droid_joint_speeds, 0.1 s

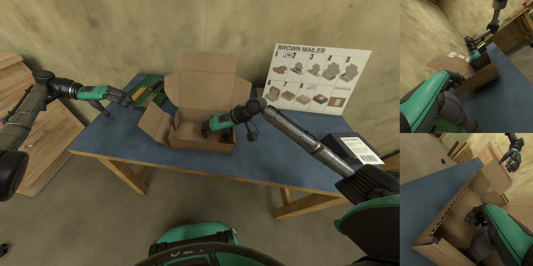R joints 35 46 -35 106 75 -66 -50, 482 -140 817, 18 0 -98, 18 98 4, 59, tips 8 10 124, 20 83 125, 4 86 125, -12 88 121, -27 88 109. L joints 68 30 -29 38 107 -103 -92, 577 233 916, -4 -50 -87, 7 86 -50, 96, tips 15 12 123, 21 -106 124, 4 -105 125, -13 -102 123, -28 -99 104. Torso joints 232. Base. Head -9 43. Camera 136 -11 1278, 62 -11 -77, -15 -99 2

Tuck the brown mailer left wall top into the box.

[0.00, 0.00, 0.00, 0.00, 0.00, 0.00, 0.00, 0.34, 0.000, 0.000, 0.000, 0.000, 0.000, 0.000, 0.000, 0.000, 0.000, 0.000, 0.000, 0.000, 0.000, 0.000, 0.000, 0.00, 0.00, 0.00, 0.00, 0.00, 0.00, 0.00, 0.00, 0.000, 0.000, 0.000, 0.000, 0.000, 0.000, 0.000, 0.000, 0.000, 0.000, 0.000, 0.000, 0.000, 0.000, 0.000, 0.000, 0.000, 0.000, 0.00, 0.00, 0.00]
